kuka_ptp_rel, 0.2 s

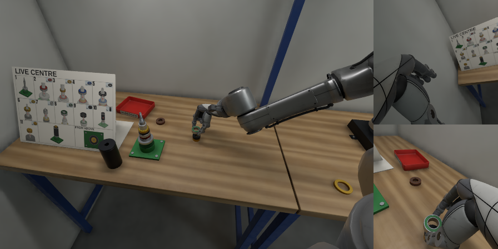R joints 81 78 -112 118 21 -23 115, 621 -251 60, 0 39 -92, 100 1 0, 16, tips 15 27 134, 17 73 135, 7 47 73, -11 44 65. L joints 16 108 30 104 106 -94 26, 460 522 501, 0 0 -100, -100 0 0, 104, tips 9 10 133, 25 -112 135, 7 -113 135, -11 -113 131. Torso joints 712. Base. Head -20 41. Camera 133 -29 558, 70 -26 -66, -34 -94 0

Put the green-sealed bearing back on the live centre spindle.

R: PTP_REL {A1 5.93, A2 -1.26, A3 -1.37, A4 2.84, A5 5.32, A6 -3.24, A7 -0.72}
R: GRIP(2.0)
R: SET_middle({middle_x 0.0, middle_y 0.0, middle_z -1.9})
R: SET_ring({ring_x 0.0, ring_y 0.7, ring_z -1.9})
L: PTP_REL {A1 -0.05, A2 0.05, A3 -0.08, A4 -0.02, A5 0.02, A6 0.11, A7 -0.03}
